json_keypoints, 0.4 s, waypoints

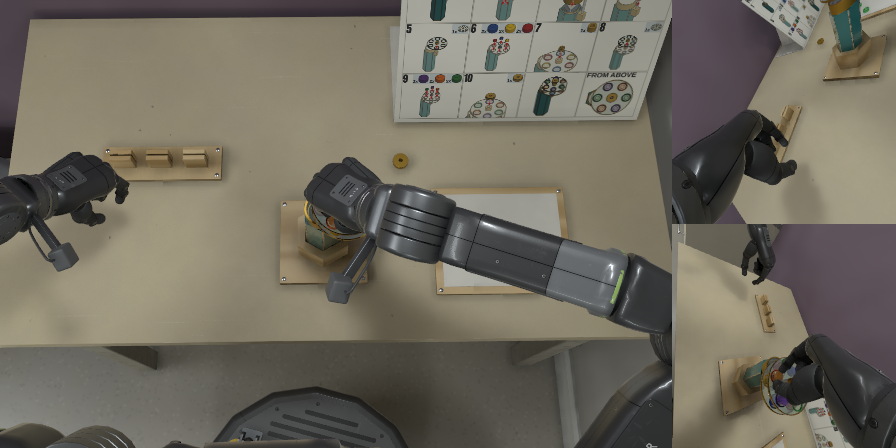R 420 52 216, 7 -2 -100, 45 89 2, 4, tips 16 34 124, 16 61 125, 7 45 63, -11 43 56, -22 42 51. L 379 385 128, 0 1 -100, -90 44 1, 13, tips 15 -27 125, 15 -67 125, 7 -44 74, -10 -40 66, -21 -39 60. Base. Camera 139 -16 1091, 30 7 -95, 25 -97 1
{"right": {"points": [411.3, 54.6, 335.7, 414.9, 41.5, 215.8, 425.7, 63.0, 216.2], "thumb": [15.6, 33.8, 124.3], "index": [15.9, 60.6, 125.3], "middle": [6.7, 45.1, 62.8], "ring": [-10.5, 42.8, 55.9], "little": [-21.7, 41.6, 50.7]}, "left": {"points": [379.2, 383.6, 248.4, 364.3, 392.3, 128.5, 393.9, 377.7, 128.3], "thumb": [15.3, -27.2, 124.6], "index": [15.4, -66.5, 125.1], "middle": [6.6, -43.8, 74.2], "ring": [-9.8, -40.0, 66.1], "little": [-20.9, -38.7, 59.9]}, "base": [0.0, 0.0, 0.000]}

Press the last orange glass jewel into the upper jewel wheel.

{"right": {"points": [411.3, 54.5, 331.7, 415.7, 43.2, 211.9, 425.0, 61.3, 212.2], "thumb": [18.4, 46.8, 120.2], "index": [17.6, 49.0, 121.3], "ring": [-9.9, 41.7, 56.6], "little": [-21.3, 41.6, 50.6]}, "left": {"points": [379.1, 383.6, 248.4, 364.2, 392.2, 128.5, 393.7, 377.7, 128.3], "thumb": [15.1, -27.6, 123.7], "index": [15.4, -66.0, 125.0], "middle": [6.6, -43.9, 74.3], "ring": [-9.8, -40.1, 65.8], "little": [-21.6, -39.5, 58.6]}, "base": [-0.3, 0.2, 0.000]}
